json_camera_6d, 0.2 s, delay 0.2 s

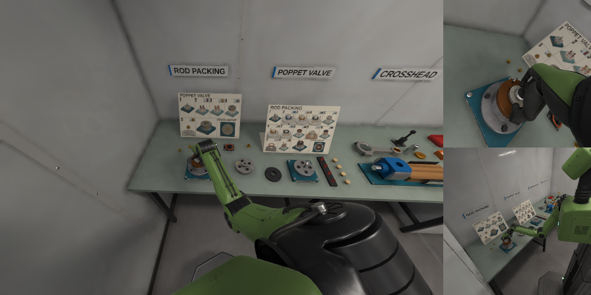R -129 68 826, 0 66 75, -49 -66 57, 27, tips 14 19 107, 16 77 108, 6 45 63, -10 44 55. Base. Head -26 49. Camera 757, 0 -66 -75
{"arm": {"position": [-0.129, 0.068, 0.826], "rotation": [-0.873, 0.366, -0.322, -0.488, -0.659, 0.573], "gripper": 0.027, "thumb": [0.014, 0.019, 0.107], "index": [0.016, 0.077, 0.108], "middle": [0.006, 0.045, 0.063], "ring": [-0.010, 0.044, 0.055]}, "base": [0.000, 0.000, 0.000], "head": [-0.451, 0.849]}

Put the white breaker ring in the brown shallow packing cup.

{"arm": {"position": [-0.130, 0.067, 0.826], "rotation": [-0.872, 0.366, -0.324, -0.489, -0.658, 0.572], "gripper": 0.029, "thumb": [0.013, 0.017, 0.108], "index": [0.015, 0.079, 0.109], "middle": [0.006, 0.045, 0.063], "ring": [-0.010, 0.044, 0.055]}, "base": [0.000, 0.000, 0.001], "head": [-0.451, 0.849]}
